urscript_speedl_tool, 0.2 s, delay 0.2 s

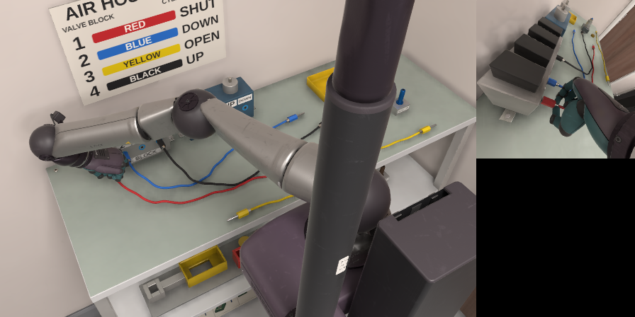R -357 926 795, -11 99 13, 93 5 37, 0, tips 16 38 105, 19 55 108, 6 45 63, -10 43 56, -22 42 51. Base. Camera 964, -2 74 67, 100 3 0

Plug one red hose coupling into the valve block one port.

speedl(in_tool([0.004, 0.001, -0.003, 0.00, 0.00, 0.00]), a=5)
rq_move(253)
set_thumb([0.000, 0.000, 0.000])
set_index([0.000, 0.000, 0.000])
set_middle([0.000, 0.000, -0.006])
set_ring([0.000, 0.000, 0.000])
set_little([0.000, 0.000, 0.000])
set_base([0.000, 0.000, 0.00])
